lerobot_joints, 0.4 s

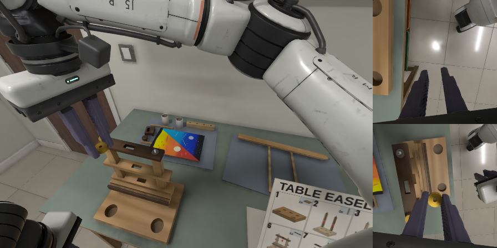R joints 109 -1 -82 76 -73 102 -141, 415 67 1136, 0 1 -100, -64 77 0, 23. L joints 96 50 -112 140 -101 76 -20, 281 179 900, 0 0 -100, -94 35 0, 24. Torso joints 398. Base. Head -20 40. Camera 150 -29 1377, 72 -26 -64, -34 -94 0
{"right_j1.pos": 109.2, "right_j2.pos": -0.6, "right_j3.pos": -82.0, "right_j4.pos": 75.8, "right_j5.pos": -73.0, "right_j6.pos": 101.5, "right_j7.pos": -140.6, "right_grip.pos": 18, "left_j1.pos": 95.7, "left_j2.pos": 50.4, "left_j3.pos": -112.3, "left_j4.pos": 139.7, "left_j5.pos": -101.4, "left_j6.pos": 75.9, "left_j7.pos": -20.2, "left_grip.pos": 18, "t1.pos": 398.3, "forward.pos": 0.0, "left.pos": 0.0, "turn_left.pos": 0.0, "pan.pos": -20.0, "tilt.pos": 40.0}

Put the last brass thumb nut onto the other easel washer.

{"right_j1.pos": 109.3, "right_j2.pos": -0.8, "right_j3.pos": -82.0, "right_j4.pos": 75.6, "right_j5.pos": -73.0, "right_j6.pos": 101.6, "right_j7.pos": -140.5, "right_grip.pos": 0, "left_j1.pos": 95.7, "left_j2.pos": 50.5, "left_j3.pos": -112.3, "left_j4.pos": 139.8, "left_j5.pos": -101.6, "left_j6.pos": 75.9, "left_j7.pos": -20.1, "left_grip.pos": 18, "t1.pos": 398.3, "forward.pos": 0.0, "left.pos": 0.0, "turn_left.pos": -10.9, "pan.pos": -19.9, "tilt.pos": 40.0}
